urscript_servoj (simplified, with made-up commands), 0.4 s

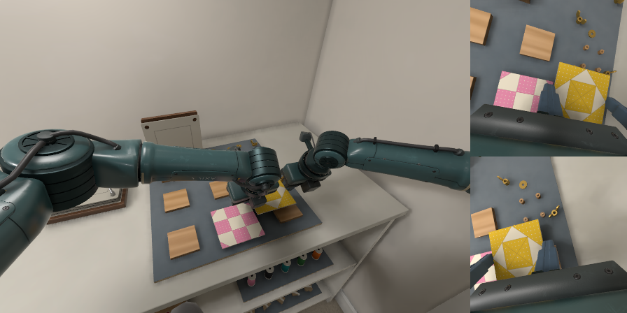R joints 75 63 -87 113 63 -63 50, 494 -254 61, 41 11 -90, 11 -99 -7, 0. L joints 89 -8 -105 79 -114 76 103, 477 -124 59, 43 0 -90, 14 -99 7, 0. Torso joints 336. Base. Head -12 38. Camera 114 -17 497, 77 -16 -61, -20 -98 0
right: servoj([1.3034, 1.0910, -1.5173, 1.9704, 1.0991, -1.1038, 0.8738])
right: rq_move(255)
left: servoj([1.5589, -0.1433, -1.8309, 1.3839, -1.9919, 1.3196, 1.7956])
left: rq_move(255)
set_torso([0.336])
set_base([0.000, 0.000, 0.0000])
set_head([-0.2013, 0.6597])

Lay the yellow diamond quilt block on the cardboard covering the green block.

right: servoj([1.3144, 1.0272, -1.5049, 1.9485, 1.1034, -1.1221, 0.9003])
left: servoj([1.5728, -0.0925, -1.8179, 1.4094, -1.9885, 1.2926, 1.7529])
set_head([-0.1998, 0.6594])
